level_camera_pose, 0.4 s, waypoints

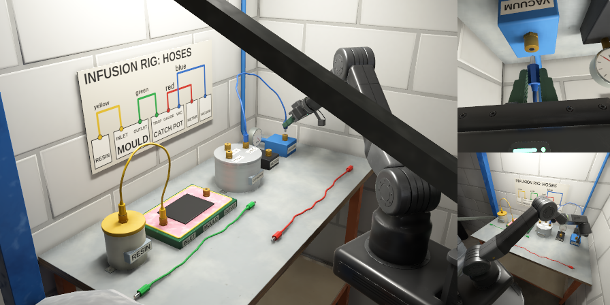R 241 646 1761, -55 71 44, -62 0 -78, 17. Base. Camera 782, 0 40 92, 100 1 0
R560662690445571544438500422017 B500500500

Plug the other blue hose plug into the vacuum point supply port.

R560664691444571544438500422000
